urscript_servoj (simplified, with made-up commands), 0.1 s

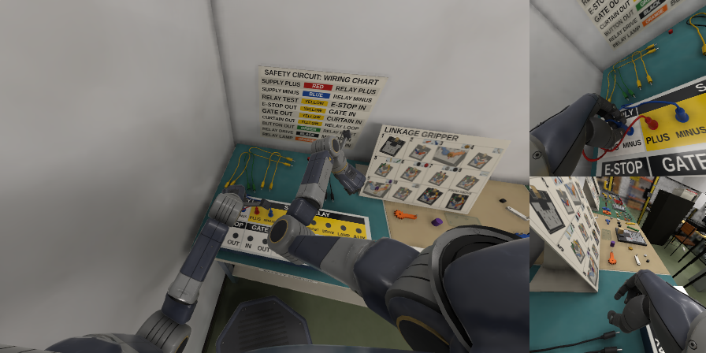R joints -24 44 62 72 -79 -88 110, 475 -422 104, 23 -25 -94, -74 -67 0, 12, tips 15 27 124, 15 66 126, 6 43 74, -10 40 66, -22 39 60. L joints -17 12 -19 95 -15 -70 30, 477 2 81, 6 -2 -100, -99 13 -7, 0, tips 14 -40 124, 26 -58 127, 6 -48 123, -11 -43 55, -22 -42 51. Torso joints 702. Base. Head -11 52. Camera 108 -15 706, 61 -12 -78, -19 -98 0
right: servoj([-0.4245, 0.7750, 1.0792, 1.2593, -1.3763, -1.5344, 1.9236])
right: rq_move(222)
right: set_thumb([0.015, 0.027, 0.124])
right: set_index([0.015, 0.066, 0.126])
right: set_middle([0.006, 0.043, 0.074])
right: set_ring([-0.010, 0.040, 0.066])
right: set_little([-0.022, 0.039, 0.060])
left: servoj([-0.2934, 0.2113, -0.3253, 1.6634, -0.2625, -1.2281, 0.5184])
left: rq_move(255)
left: set_thumb([0.014, -0.040, 0.124])
left: set_index([0.026, -0.058, 0.127])
left: set_middle([0.006, -0.048, 0.123])
left: set_ring([-0.011, -0.043, 0.055])
left: set_little([-0.022, -0.042, 0.051])
set_torso([0.702])
set_base([0.000, 0.000, 0.0000])
set_head([-0.1920, 0.8989])

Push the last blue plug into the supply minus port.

right: set_thumb([0.015, 0.028, 0.125])
right: set_index([0.015, 0.067, 0.125])
right: set_middle([0.006, 0.044, 0.074])
left: servoj([-0.2941, 0.2086, -0.3259, 1.6559, -0.2655, -1.2200, 0.5220])
left: set_thumb([0.016, -0.054, 0.119])
left: set_index([0.022, -0.045, 0.122])
left: set_middle([0.005, -0.045, 0.121])
left: set_ring([-0.010, -0.043, 0.055])
set_base([0.000, 0.000, 0.0002])
set_head([-0.1904, 0.8981])
